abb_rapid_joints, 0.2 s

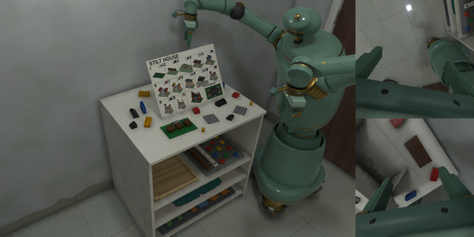R joints 137 22 -106 51 -109 120 -21, 684 -223 268, 9 2 -100, 13 -99 -1, 82. L joints 50 141 -27 120 164 -98 30, 327 467 255, 0 0 -100, 0 -100 0, 110. Torso joints 144. Base. Camera 750 1341 926, -1 -79 -61, -100 0 2
T_ROB_R: MoveAbsJ [136.9,22.1,-105.9,50.8,-109.3,120.3,-21.2], vmax, fine, tool0;
T_ROB_R: g_MoveTo 82.1;
T_ROB_L: MoveAbsJ [50.0,141.1,-26.6,119.6,164.2,-98.4,30.5], vmax, fine, tool0;
T_ROB_L: g_MoveTo 110.0;
Set_torso [143.9];
Set_base [0.0,0.0,0.0];

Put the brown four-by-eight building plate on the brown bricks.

T_ROB_R: MoveAbsJ [131.3,24.4,-104.9,54.5,-109.3,114.1,-22.2], vmax, fine, tool0;
